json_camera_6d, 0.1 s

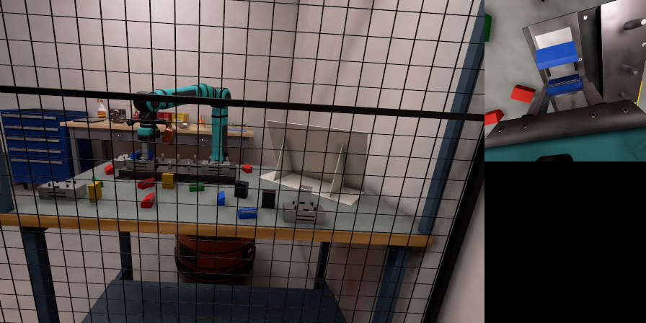R -406 -27 1020, -8 96 26, 0 -26 97, 56. Base. Camera 346, 6 -97 -25
{"arm": {"position": [-0.406, -0.027, 1.020], "rotation": [-0.997, -0.074, -0.020, 0.000, -0.257, 0.966], "gripper": 0.056}, "base": [0.000, 0.000, 0.000]}

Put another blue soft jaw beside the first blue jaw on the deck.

{"arm": {"position": [-0.406, -0.026, 1.020], "rotation": [-0.997, -0.071, -0.021, -0.002, -0.258, 0.966], "gripper": 0.071}, "base": [0.000, 0.000, 0.000]}
